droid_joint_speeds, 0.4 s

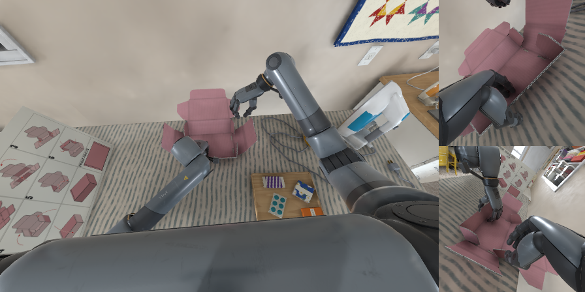R joints 32 30 -17 92 76 -93 -50, 559 -134 1050, -9 5 -99, 5 100 5, 13, tips 18 33 122, 25 62 124, 6 64 124, -14 68 121. L joints 1 19 -47 115 -4 -79 41, 428 41 928, -14 1 -99, -97 19 14, 48, tips 17 -15 123, 27 -80 124, 6 -78 124, -15 -79 121. Torso joints 813. Base. Head -5 59. Camera 115 -6 1552, 51 -4 -86, -8 -100 0

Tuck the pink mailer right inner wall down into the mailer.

[0.17, -0.13, -0.16, -0.23, -0.08, 0.04, 0.04, 0.75, 0.001, -0.003, 0.000, 0.000, 0.000, 0.000, 0.000, 0.000, 0.000, 0.000, 0.000, 0.000, 0.00, 0.00, 0.00, 0.00, 0.00, 0.00, 0.00, 0.50, 0.000, 0.000, 0.000, 0.000, 0.002, -0.003, 0.000, 0.000, 0.000, 0.000, 0.000, 0.000, 0.000, 0.000, 0.000, 0.000, 0.00, 0.00]
